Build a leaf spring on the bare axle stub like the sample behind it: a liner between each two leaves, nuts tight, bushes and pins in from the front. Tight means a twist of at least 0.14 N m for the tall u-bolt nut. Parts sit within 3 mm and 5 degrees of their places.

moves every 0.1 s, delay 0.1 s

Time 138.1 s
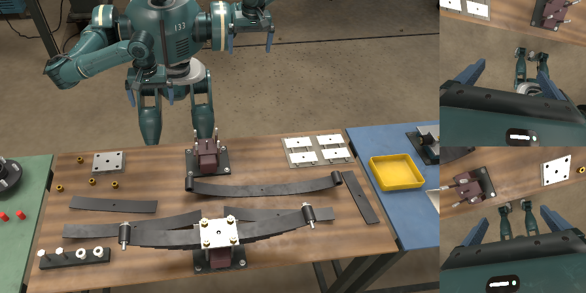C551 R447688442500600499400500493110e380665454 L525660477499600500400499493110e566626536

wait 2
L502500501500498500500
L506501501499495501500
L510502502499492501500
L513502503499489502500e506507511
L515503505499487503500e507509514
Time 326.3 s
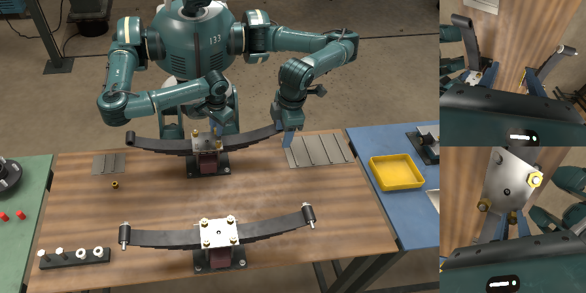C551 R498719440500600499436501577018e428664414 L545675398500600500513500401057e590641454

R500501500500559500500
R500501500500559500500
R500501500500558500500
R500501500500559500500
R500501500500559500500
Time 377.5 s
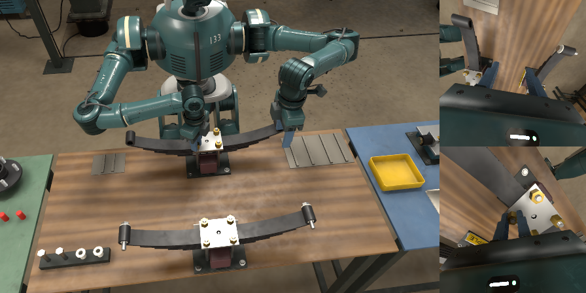C551 R481719423500600500553500584018e408676417 L545675398500600500513500401057e590641454

R500500499500560500500
R500500499500561500500
R500500499501561500500
R500500499501560500500
R500500499500560500500
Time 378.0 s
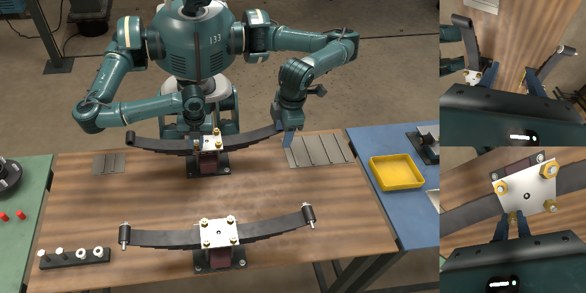C551 R481719424500600500600500492018e408674416 L545675398500600500513500401057e590641454

R499500499500560500500
R499500499501561500500
R499500499501557500500
R499500499500536500500
R499500499500514500514
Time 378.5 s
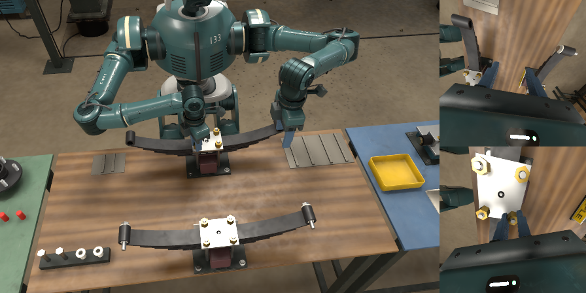C551 R482719423500600500544500410018e408676417 L545675398500600500513500401057e590641454

R499500499500502500512
hold
hold
R500500500500496500500
R500499500500476500500
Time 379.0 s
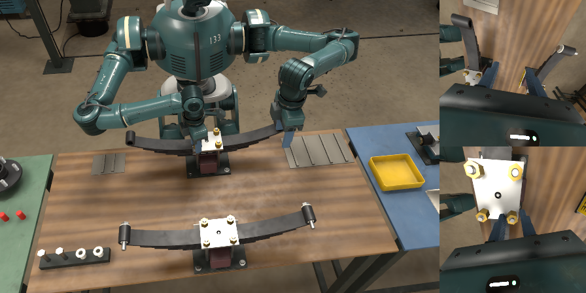C551 R481719423500600500539500408030e408676417 L545675398500600500513500401057e590641454

R500499500500454500500
R500499500500442500500
R500500500500440500500e499492499
R500500500500440500500
R500500500500440500500
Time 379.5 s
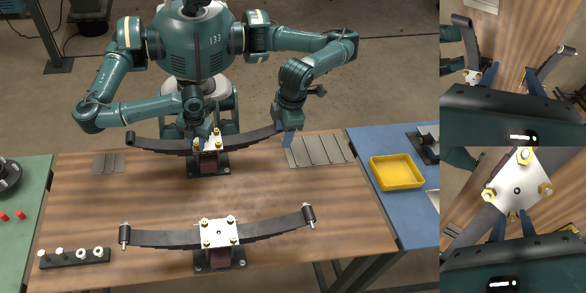C551 R481719423500600500596500471030e408674416 L545676398500600500513500401057e590641454

R500500500500440500500
R500500500500440500500
R500500500500440499500
R501500500500440499500
R500500500500440500500
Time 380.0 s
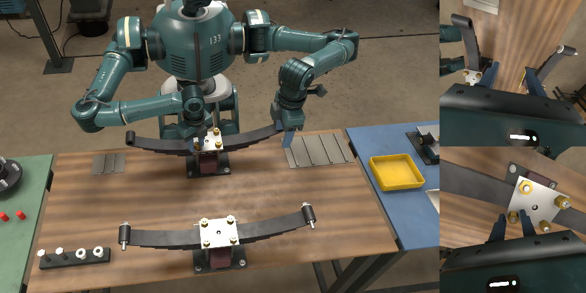C551 R481719423500600500570500571030e407673416 L545675398500600500513500401057e590641454

R500500500500439500500
R500500500500439500500
R500500500500440500500
R500500500500440500500
R500500500500440499500
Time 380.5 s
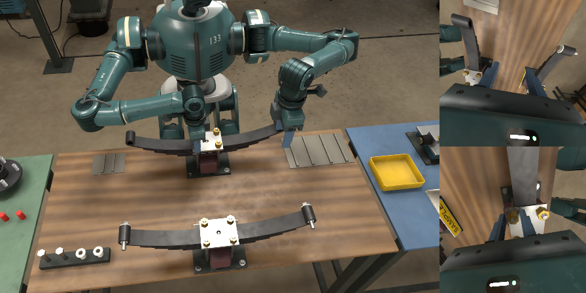C551 R481719423500600500469500595030e408672416 L545675398500600500513500401057e590641454

R500500500500440499500
R500500500500440500500
R500500500500440500500
R500500500500440500500
R500500500500440500500e500496500
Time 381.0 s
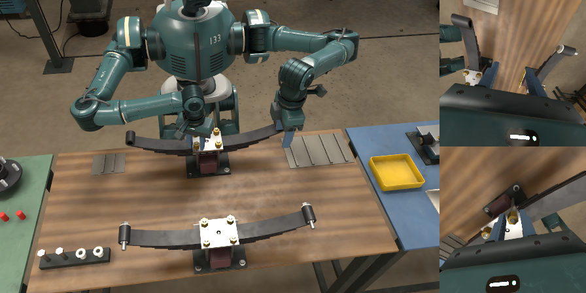C551 R481719423500600500401500516030e407671416 L545676398500600500513500401057e590641454

R500500500500440500500
R500500500500440500500
R500500500500443500470
R500500500500464500500
R500500500500486500500
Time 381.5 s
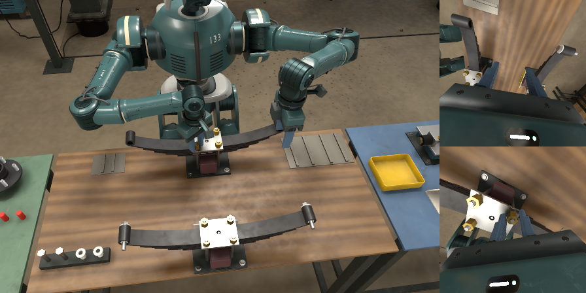C551 R481719423500600500436500423023e407670416 L545676398500600500513500401057e590640454

hold
hold
hold
R499500500500525500500
R499500499500549500500
R499500499500559500500
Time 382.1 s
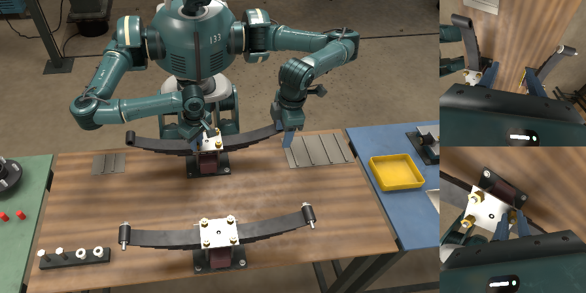C551 R482719423500600500430500428018e407670416 L545675398500600500513500401057e590640454

R499500499500560500500
R499500500500561501500
R499500500500561501500
R499500500500561500500
R500500500500560500500
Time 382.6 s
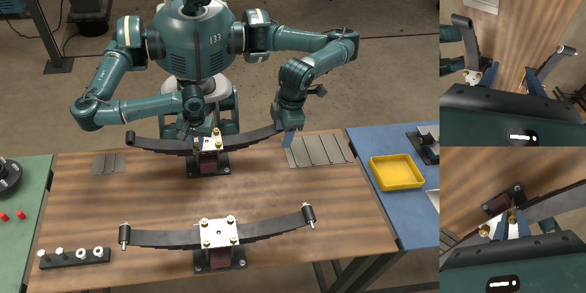C551 R481719423500600500404500528018e407671416 L545675398500600500513500401057e590640454

R500500499500560500500e501499500
R500500499500560500500
R500500499500560500500
R500500499500561500500
R500500499501561500500
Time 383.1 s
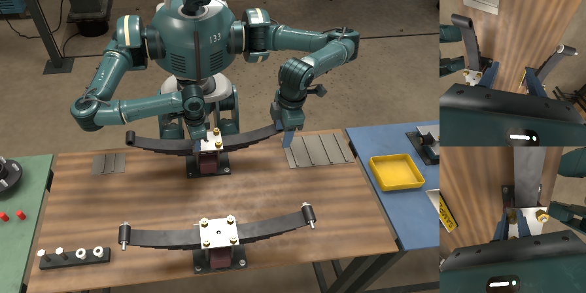C551 R481719423500600500480500598018e407672416 L545675398500600500513500401057e591640454

R500500499501560500500
R500500499500560500500
R500500499500560500500
R500500499500560500500
R500500499500560500500
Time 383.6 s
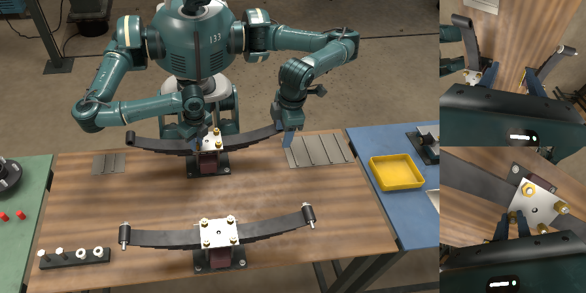C551 R481719424500600500578500563018e408673416 L545675398500600500513500401057e591640454

R500500499500561500500e501501500
R499500499501561500500
R499500499501560500500
R499500499500560500500
R499500499500560500500
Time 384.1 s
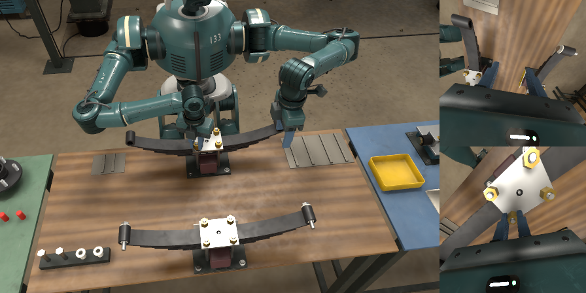C551 R481719424500600500592500460018e408675417 L545676398500600500513500401057e591640454

R499500499500556500500
R499500499500536500500
R499500499501514500515
R499500499501503500512
hold
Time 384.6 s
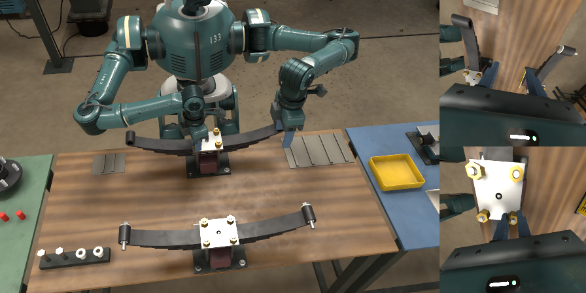C551 R482719423500600500539500408020e408676417 L545675398500600500513500401057e590640454

hold
R500500500500495500500
R500499500500475500500
R500499500499454500500
R500499500499442500500
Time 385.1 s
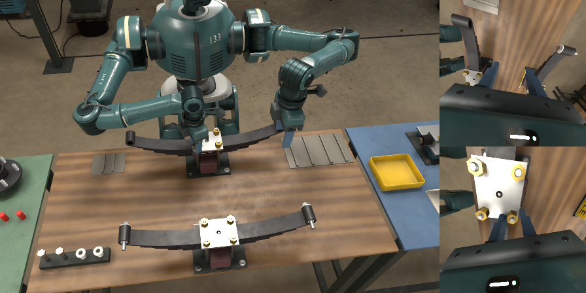C551 R481719423500600500551500414030e408676417 L545675398500600500513500401057e590640454

R500500500500440500500
R500500500500440500500
R500500500500440500500
R500500500500440500500
R500500500500440500500
